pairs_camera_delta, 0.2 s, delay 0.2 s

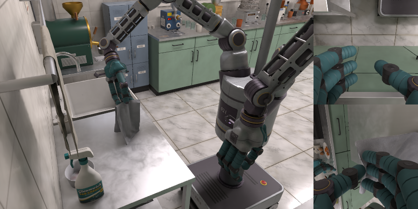R -171 -24 1211, 32 92 -24, -28 33 90, 0, tips 0 -15 232, 37 5 232, 0 14 236, -37 2 232. L 342 259 927, 0 86 52, 91 -22 36, 39, tips 0 35 232, 37 -33 235, 0 -33 235, -37 -32 234. Camera 1695, 0 -86 -52

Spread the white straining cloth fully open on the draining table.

R: position x=+2 y=-21 z=-18 rotation rx=-9.5 ry=+2.7 rz=-4.1 grip=-1 thumb thumb_x=+0 thumb_y=+11 thumb_z=-4 index index_x=+0 index_y=+0 index_z=+0 middle middle_x=+0 middle_y=-12 middle_z=-4 ring ring_x=+0 ring_y=+0 ring_z=+0 | L: position x=+0 y=+0 z=+0 grip=+1 thumb thumb_x=+0 thumb_y=+0 thumb_z=-1 index index_x=+0 index_y=+0 index_z=+0 middle middle_x=+0 middle_y=+0 middle_z=+0 ring ring_x=+0 ring_y=-1 ring_z=+0
